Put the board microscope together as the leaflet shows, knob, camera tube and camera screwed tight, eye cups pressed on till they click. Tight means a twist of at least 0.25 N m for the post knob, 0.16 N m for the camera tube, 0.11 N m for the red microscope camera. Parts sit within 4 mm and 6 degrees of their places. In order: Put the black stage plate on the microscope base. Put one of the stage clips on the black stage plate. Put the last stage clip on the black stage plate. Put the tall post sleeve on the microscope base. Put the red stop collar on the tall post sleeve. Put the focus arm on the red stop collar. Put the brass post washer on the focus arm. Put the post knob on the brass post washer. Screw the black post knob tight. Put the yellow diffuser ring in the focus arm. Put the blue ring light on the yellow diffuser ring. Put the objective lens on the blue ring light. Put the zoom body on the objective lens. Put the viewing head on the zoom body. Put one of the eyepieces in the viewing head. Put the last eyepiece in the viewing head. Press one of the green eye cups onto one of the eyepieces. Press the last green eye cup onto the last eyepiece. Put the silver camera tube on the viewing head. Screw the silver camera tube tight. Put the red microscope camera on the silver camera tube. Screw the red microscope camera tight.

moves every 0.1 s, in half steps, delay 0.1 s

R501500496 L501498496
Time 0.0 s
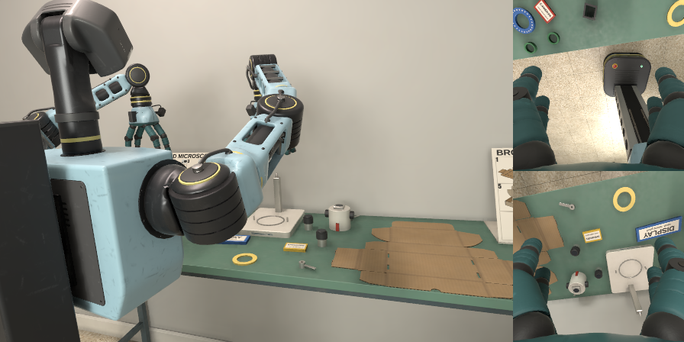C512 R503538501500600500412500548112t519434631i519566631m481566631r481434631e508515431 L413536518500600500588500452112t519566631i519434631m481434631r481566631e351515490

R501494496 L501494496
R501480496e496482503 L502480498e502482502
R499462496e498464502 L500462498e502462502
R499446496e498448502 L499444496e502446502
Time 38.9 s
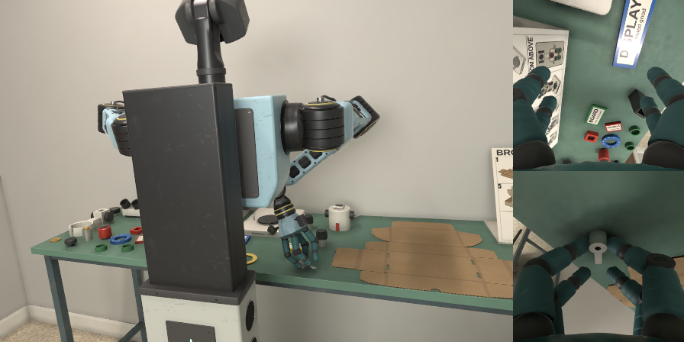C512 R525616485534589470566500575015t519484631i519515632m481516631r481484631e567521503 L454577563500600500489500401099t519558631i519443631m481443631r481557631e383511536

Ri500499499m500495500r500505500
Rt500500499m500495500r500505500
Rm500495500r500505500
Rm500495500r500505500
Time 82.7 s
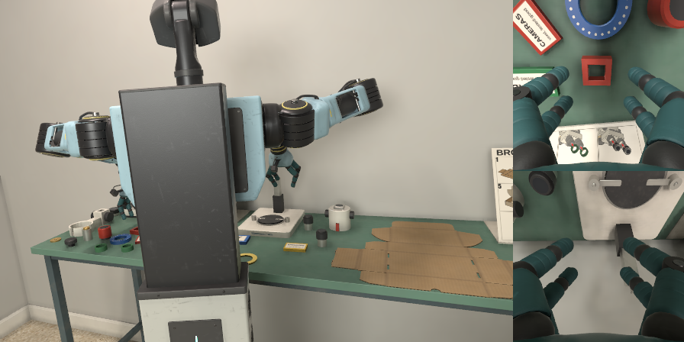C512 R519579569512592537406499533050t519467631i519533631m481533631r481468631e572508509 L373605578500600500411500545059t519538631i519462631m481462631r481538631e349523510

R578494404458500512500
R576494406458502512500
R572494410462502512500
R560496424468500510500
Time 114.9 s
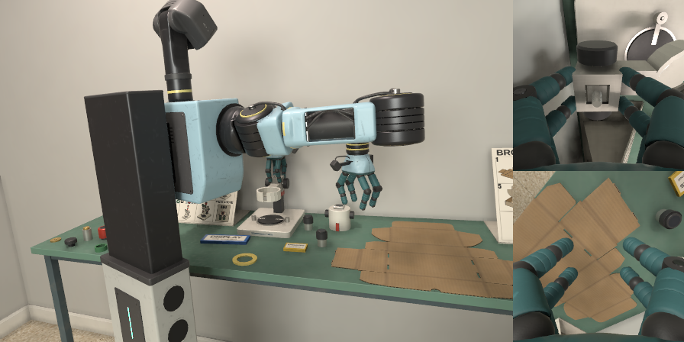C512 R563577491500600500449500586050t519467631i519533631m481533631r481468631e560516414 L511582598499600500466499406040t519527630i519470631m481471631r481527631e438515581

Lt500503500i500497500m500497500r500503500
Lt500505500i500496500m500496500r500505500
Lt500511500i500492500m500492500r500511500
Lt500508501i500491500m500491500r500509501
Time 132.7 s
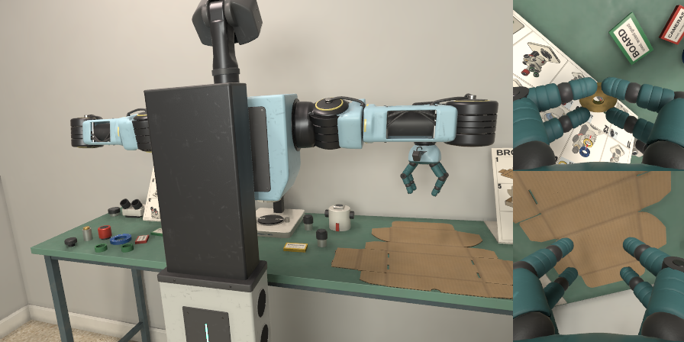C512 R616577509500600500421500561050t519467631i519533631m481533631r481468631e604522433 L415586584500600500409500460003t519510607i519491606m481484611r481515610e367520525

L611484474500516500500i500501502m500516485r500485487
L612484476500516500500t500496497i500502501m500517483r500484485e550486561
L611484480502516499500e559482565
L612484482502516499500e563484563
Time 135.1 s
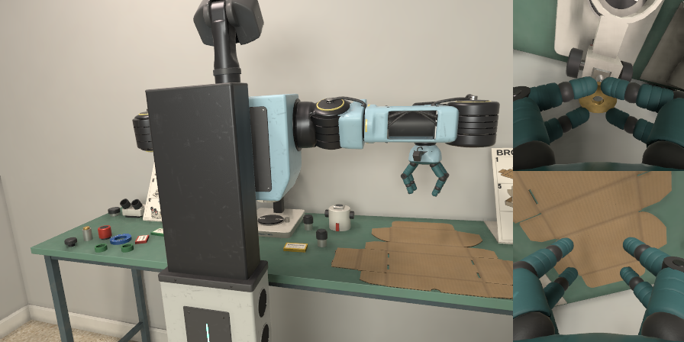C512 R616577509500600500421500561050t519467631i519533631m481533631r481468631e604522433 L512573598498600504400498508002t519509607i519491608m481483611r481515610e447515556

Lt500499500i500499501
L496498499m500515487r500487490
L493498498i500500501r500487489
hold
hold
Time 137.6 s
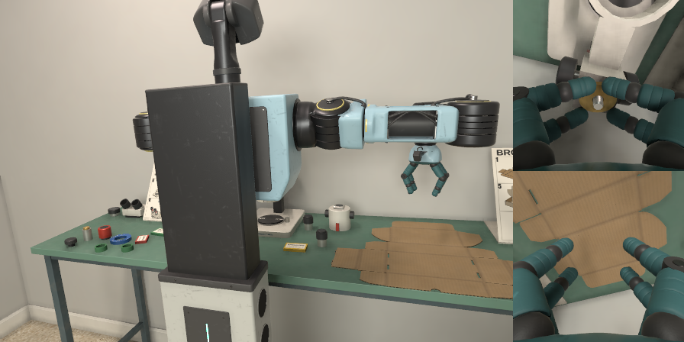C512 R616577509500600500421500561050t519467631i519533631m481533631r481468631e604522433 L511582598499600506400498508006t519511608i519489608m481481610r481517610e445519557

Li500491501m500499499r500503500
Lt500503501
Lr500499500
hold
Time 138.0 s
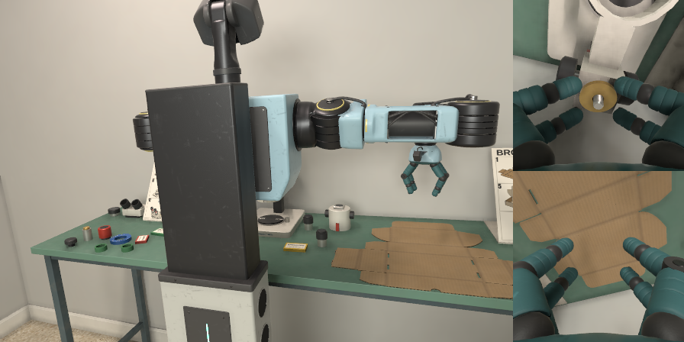C512 R616577509500600500421500561050t519467631i519533631m481533631r481468631e604522433 L511582598499600505400498508027t519521609i519478609m481477609r481522609e445519557

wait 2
L497488497t500501500
L496466495e497480499
L496446495e495468497
L496438495
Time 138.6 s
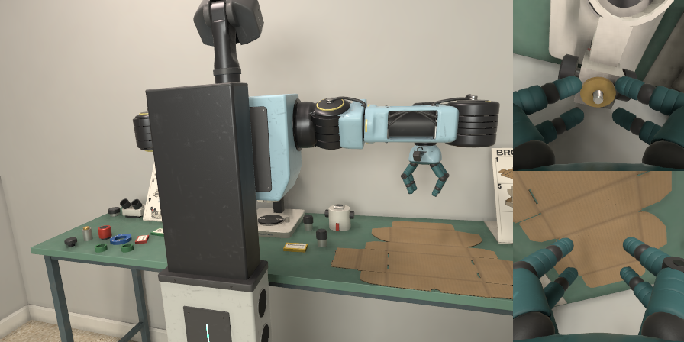C512 R616577509500600500421500561050t519467631i519533631m481533631r481468631e604522433 L511579597499600506400499508028t519522609i519478609m481478609r481522609e445518557

L498448494
L499468496
hold
hold
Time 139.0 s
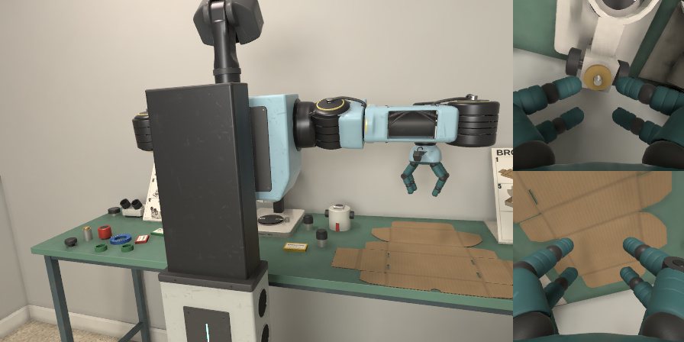C512 R616577509500600500421500561050t519467631i519533631m481533631r481468631e604522433 L511571597499600506400498508028t519522609i519478609m481478609r481522609e444513557

hold
Li500500501
Lt500505507i500495508m500495507r500505507
Lt500518518i500482519m500482518r500519518
Lt500532521i500466521m500466521r500534521
Lt500536515i500465516m500465516r500535516
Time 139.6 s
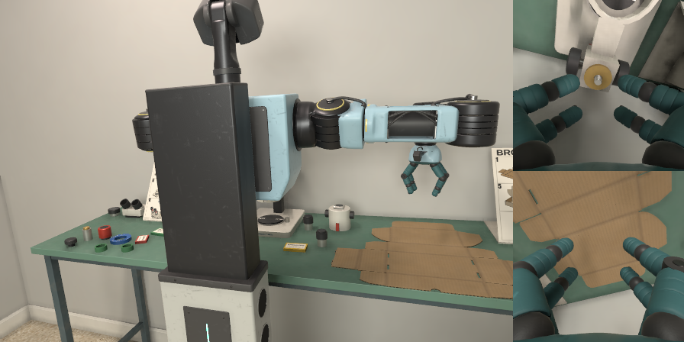C512 R616577509500600500421500561050t519467631i519533631m481533631r481468631e604522433 L511571597499600505400498508039t519528616i519473616m481473616r481527616e444513557

Lt500525506i500471506m500471506r500529506
Lm500484501
Lt500505500r500508500
Li500497500m500497500r500503500
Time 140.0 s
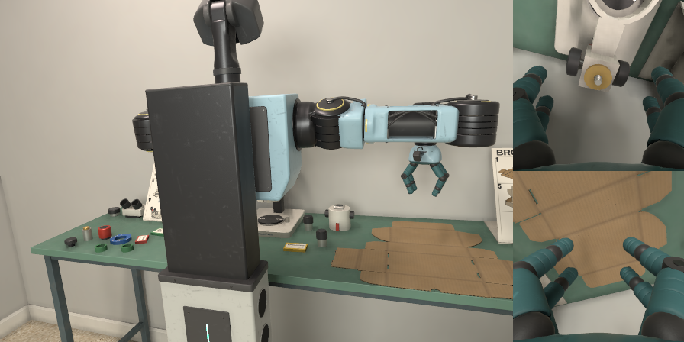C512 R616577509500600500421500561050t519467631i519533631m481533631r481468631e604522433 L511571597499600505400498508110t519563631i519437631m481437631r481563631e444513557

L496494499
L495472497
L489448493i500502501m500502501r500499501
L462434481500502500500t500495502i500508503m500509503r500492503
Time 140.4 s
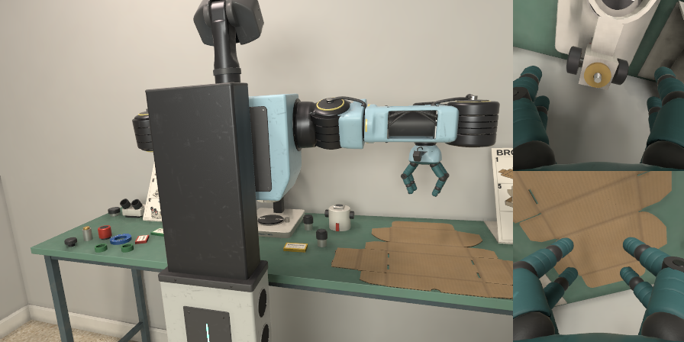C512 R616577509500600500421500561050t519467631i519533631m481533631r481468631e604522433 L511568597499600505400499508112t519566631i519434631m481434631r481566631e444512557

L430438468500504500500t500496500i500504500m500504500r500496500
L402464459t500494502i500509503m500510503r500490503e389476509
L386496454497504499500t500499498i500501498m500501498r500500498e377488503
L378520450496504501500t500501499i500499499m500499499r500501499
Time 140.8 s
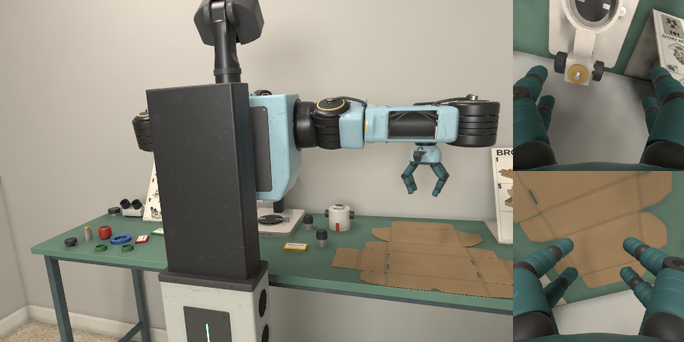C512 R616577509500600500421500561050t519467631i519533631m481533631r481468631e604522433 L499559592500600507400499509104t519561633i519441633m481441633r481559633e431507558

L377528448496504501500t500496500i500507501m500507501r500493501
L377530448496504501500t500497499i500501499m500501499r500498499
L377532448496504501500t500496501i500506501m500506501r500494501
L377532448496504501500t500489502i500516502m500516502r500484502
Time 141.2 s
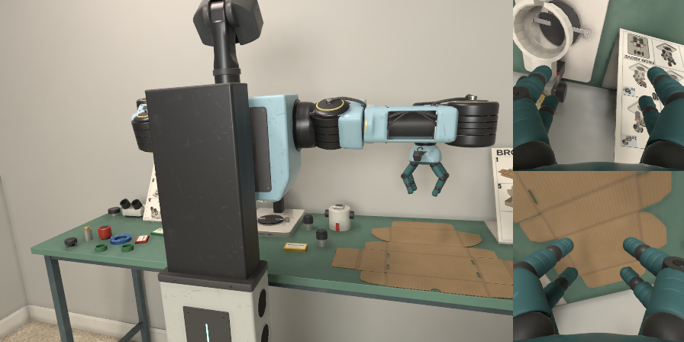C512 R616577509500600500421500561050t519467631i519533631m481533631r481468631e604522433 L481563584500600506401499512098t519558632i519444633m481444633r481556633e408508556

L377532448496504501500t500497500i500501499m500502499r500499499
L375532449496504501500i500499498r500501498
L375532449t500502498i500496497m500496497r500504497
L377532448497504503500t500499499i500500499r500500499
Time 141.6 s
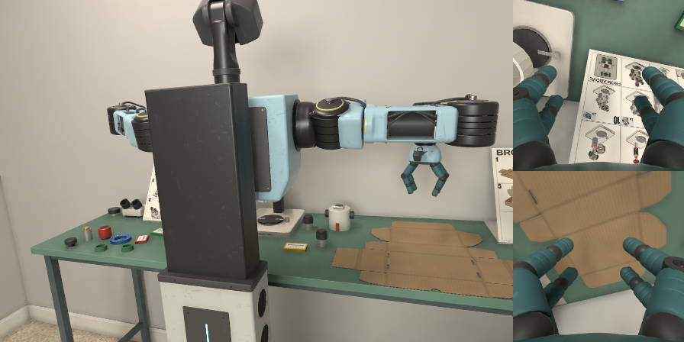C512 R616577509500600500421500561050t519467631i519533631m481533631r481468631e604522433 L457570574501600505401500515090t519554632i519448632m481449632r481552632e387513546

L378530450497504503500t500496501i500507501m500507501r500493501
L379530452497504503500t500487501i500519501m500520501r500481501
L377532454496504501500t500497500i500503500m500504500r500497500
L374532457496504501500t500499499i500500499m500499499r500500499
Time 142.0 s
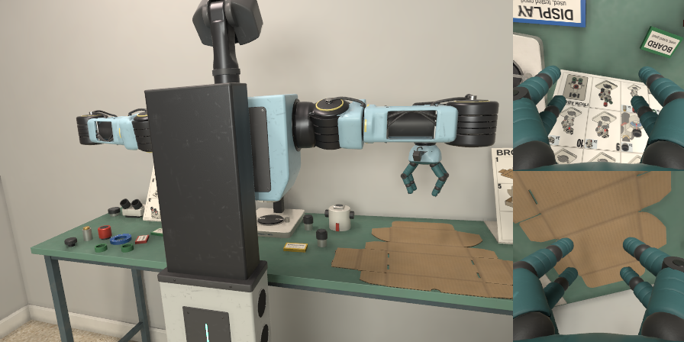C512 R616577509500600500421500561050t519467631i519533631m481533631r481468631e604522433 L436575566500600504401500517073t519546633i519457633m481458632r481543633e370518529

L372532462497504503500t500500499i500502499m500501499r500498499
L372532469497504503500t500492500i500513499m500512499r500487499e465524377
L372532475t500497499i500502499m500501499r500498499e476524382
L372530481498504501500t500498500i500503500m500503500r500497500e488522394
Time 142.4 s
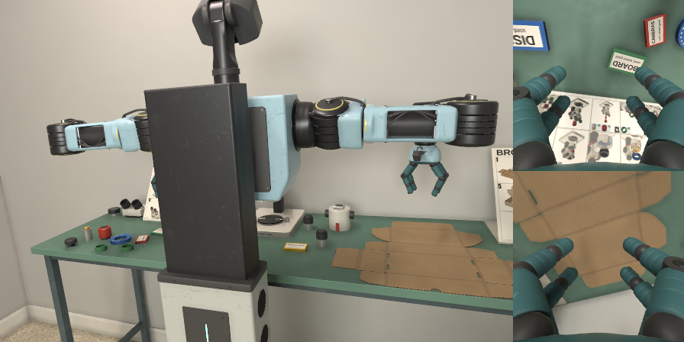C512 R616577509500600500421500561050t519467631i519533631m481533631r481468631e604522433 L413580560500600503402500520065t519543632i519462632m481462631r481538632e360522506

L369530486499504503500t500499500i500496500m500496500r500504500e493512403
L368530489499504503500t500498500e501510422
L367532492499504503500t500496500i500500499m500501500r500500499
L367532492499504503500i500508499m500508499r500492499
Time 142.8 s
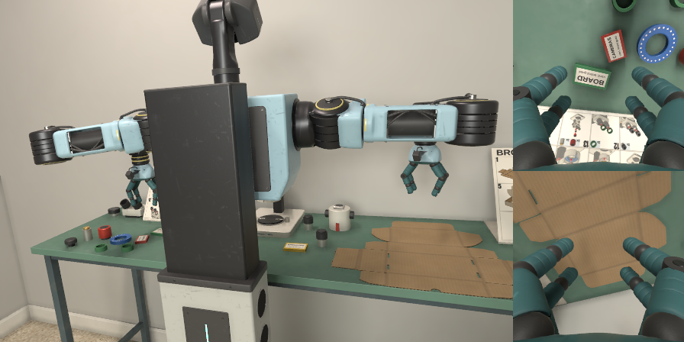C512 R616577509500600500421500561050t519467631i519533631m481533631r481468631e604522433 L391586558501600502402500522065t519541631i519460631m481460631r481540631e358525489

L367532492499504503500t500496500i500503500m500503500r500497500
L367530492499504503500t500493499i500510499m500510499r500490499e503504472
L367530493499504503500t500496499i500501500m500501500r500499500e502506487
L369532493499504503500t500495499i500509499m500509499r500491499e501506496
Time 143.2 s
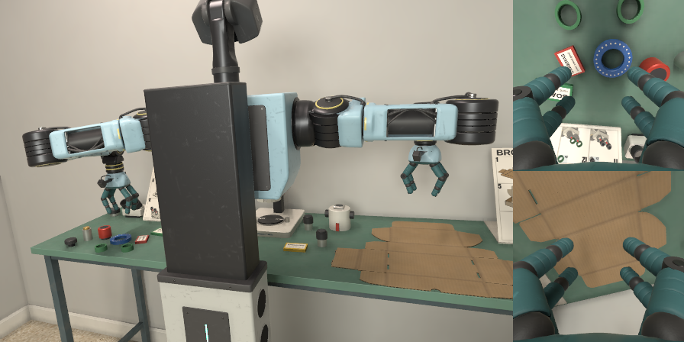C512 R616577509500600500421500561050t519467631i519533631m481533631r481468631e604521433 L367591557501600501403501525053t519536631i519466631m481466631r481534631e359525481

L369530493499504503500t500499500i500501500m500501500r500499500e499502504
L367530492t500496500i500506500m500506500r500494500e498500513
L367530492499504503500t500500501i500500501m500500501r500500501e497500524
L369530493t500497500i500505500m500505500r500495500e498504532
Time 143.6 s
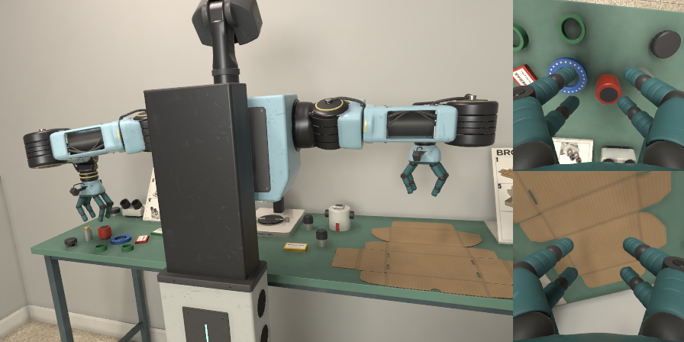C512 R616577509500600500421500561050t519467631i519533631m481533631r481468631e604522433 L344597556501600500404501527045t519532631i519471630m481471631r481529631e359526482

L375528493501504504500t500500501i500499500m500499500r500501500
L395522495501504504500t500498500i500499500m500499500r500501500
L420516495
L454508496
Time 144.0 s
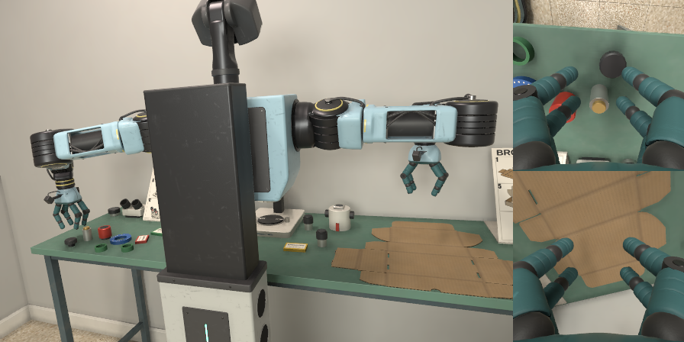C512 R616577509500600500421500561050t519467631i519533631m481533631r481468631e604522433 L324602555502600500404501529044t519531631i519471631m481471631r481529631e358527489

L478504497
hold
hold
hold
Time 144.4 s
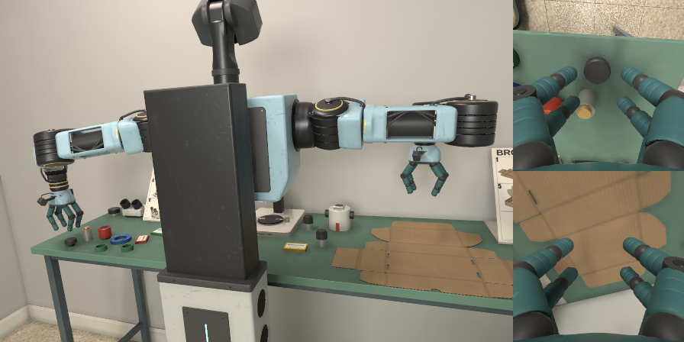C512 R616577509500600500421500561050t519467631i519533631m481533631r481468631e604522433 L320602555500600500404500529044t519530631i519470631m481471631r481530631e358527492

hold
hold
L503500497
L504500499
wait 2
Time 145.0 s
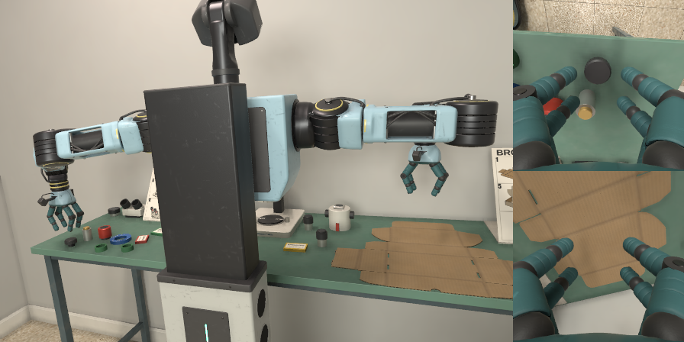C512 R616577509500600500421500561050t519467631i519533631m481533631r481468631e604522433 L320603555500600500404500529044t519530631i519470631m481470631r481530631e358527492

hold
L502518499
L502536499
L502552499498500501500
L499556498
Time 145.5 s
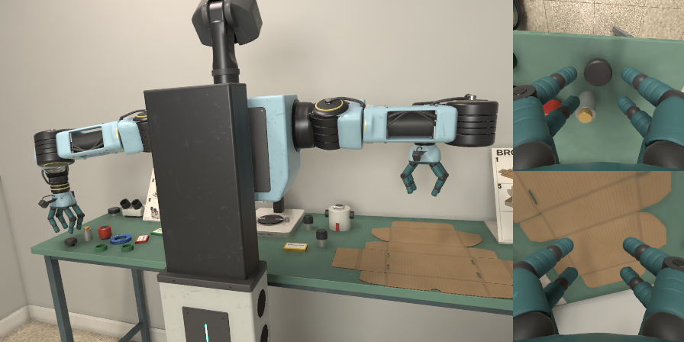C512 R616577509500600500421500561050t519467631i519533631m481533631r481468631e604522433 L320604555500600500404500529044t519530631i519470631m481470631r481530631e358527493

L502550499
L499538498
L499522498
hold
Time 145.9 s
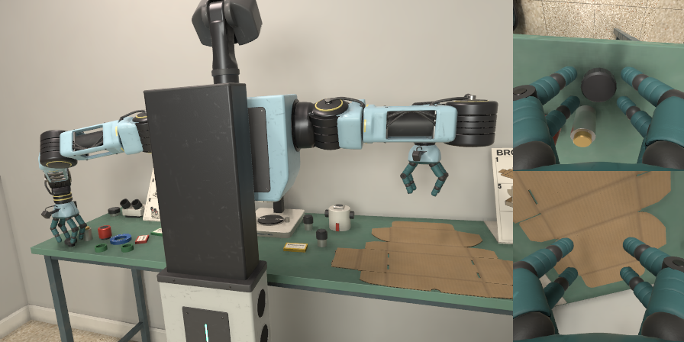C512 R616577509500600500421500561050t519467631i519533631m481533631r481468631e604522433 L321614555500600499404500529044t519530631i519470631m481470631r481530631e359528497

hold
hold
Lt500495500i500505500m500505500r500495500
hold
Lt500495500
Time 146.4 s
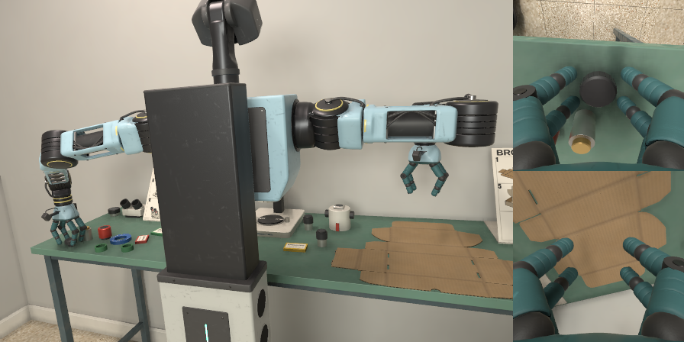C512 R616577509500600500421500561050t519467631i519533631m481533631r481468631e604522433 L320616555500600499404500529043t519530631i519471631m481471631r481529631e359528498

Lt500495500i500505500m500505500r500495500
Lt500495500i500505500m500505500r500495500
Lt500495500
Lt500495500i500504500m500505500r500495500
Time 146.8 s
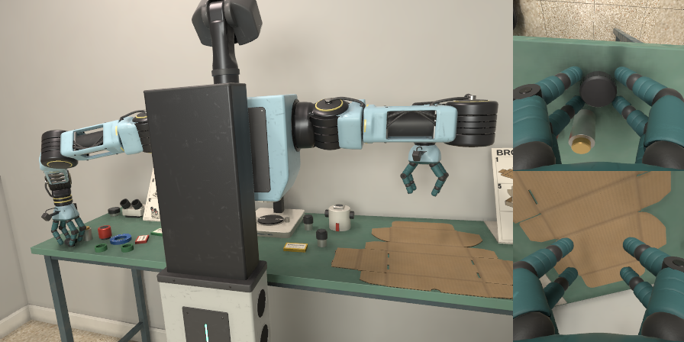C512 R616577509500600500421500561050t519467631i519533631m481533631r481468631e604522433 L320616555500600499404500529030t519523631i519477631m481477631r481523631e359528498

Lt500495500i500504500m500505500r500495500
Lt500495500i500504500
Lt500499500i500504500m500499500r500501500
Lt500497499i500503499m500505499r500496499
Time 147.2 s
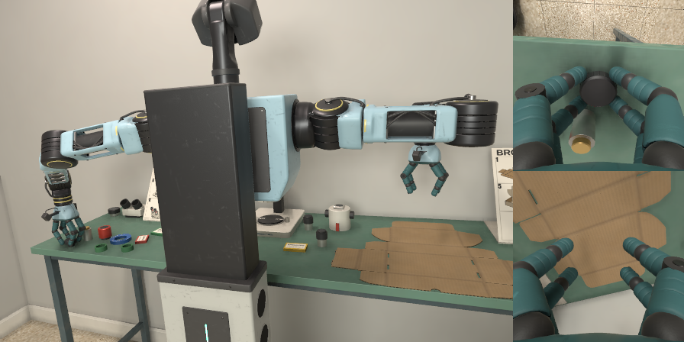C512 R616577509500600500421500561050t519467631i519533631m481533631r481468631e604522433 L320616555500600499404500529021t519518631i519481631m481480631r481520631e359528498

Lt500492497i500512496m500514495r500486495
Lt500488495i500517493m500520492r500481492
Lr500482493
Lt500492497i500513495r500482493
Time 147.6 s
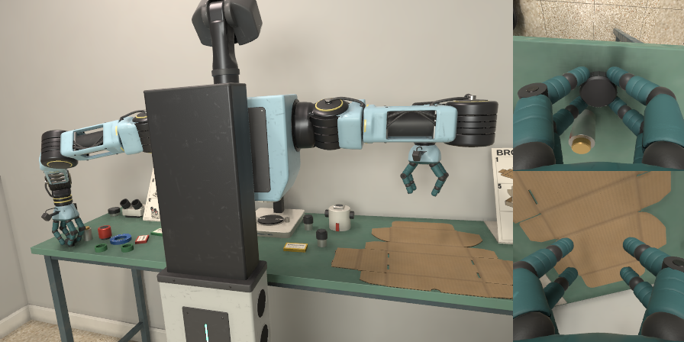C512 R616577509500600500421500561050t519467631i519533631m481533631r481468631e604522433 L320616555500600499404500529014t519515630i519485630m481481631r481518631e359528498

Li500509496m500519492r500481492
L501492497r500480492
L501480497i500509496m500519492
L501468497i500510496m500520492r500479491
